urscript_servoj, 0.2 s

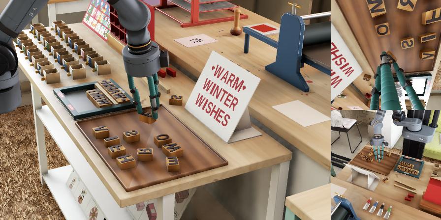R joints 82 -73 31 109 5 35 33, 491 -176 73, 20 10 -98, -86 -46 -22, 47. Torso joints 730. Base. Camera -115 -1456 766, 41 80 -44, 89 -45 1
servoj([1.4229, -1.2820, 0.5352, 1.9088, 0.0956, 0.6126, 0.5738])
rq_move(161)
set_torso([0.730])
set_base([0.000, 0.000, 0.0000])

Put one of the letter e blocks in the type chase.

servoj([1.3802, -1.3531, 0.4829, 1.9596, 0.1047, 0.6348, 0.5060])
rq_move(170)
